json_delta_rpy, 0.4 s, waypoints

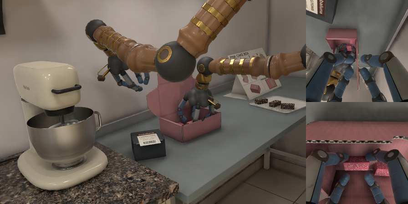R 591 51 895, 33 -4 -94, 74 63 23, 65, tips 0 -42 179, 42 0 179, 0 42 179, -42 0 179. L 675 290 1113, -6 -57 -82, 76 50 -41, 32, tips 0 26 179, 25 0 179, 0 -26 179, -25 0 179. Base. Camera -216 995 1351, 73 -63 -27, -67 -74 -8

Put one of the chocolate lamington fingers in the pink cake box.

{"right": {"position": {"x": 14.9, "y": -0.9, "z": 3.5}, "rotation": {"roll": -1.1, "pitch": -12.0, "yaw": 0.1}, "grip": 0.28, "thumb": {"thumb_x": 0.0, "thumb_y": 5.7, "thumb_z": -1.5}, "index": {"index_x": -6.9, "index_y": 0.0, "index_z": -1.4}, "middle": {"middle_x": 0.0, "middle_y": -6.4, "middle_z": -1.4}, "ring": {"ring_x": 6.3, "ring_y": 0.0, "ring_z": -1.4}}, "left": {"position": {"x": 0.6, "y": 0.1, "z": -0.3}, "rotation": {"roll": 0.1, "pitch": 0.0, "yaw": 0.0}, "thumb": {"thumb_x": 0.0, "thumb_y": 0.1, "thumb_z": 0.0}, "index": {"index_x": 0.3, "index_y": 0.1, "index_z": 0.1}, "middle": {"middle_x": 0.0, "middle_y": 0.2, "middle_z": 0.3}, "ring": {"ring_x": -0.3, "ring_y": -0.1, "ring_z": 0.2}}, "base": {"forward": 0.1, "left": 0.0, "turn_left": 0.0}}
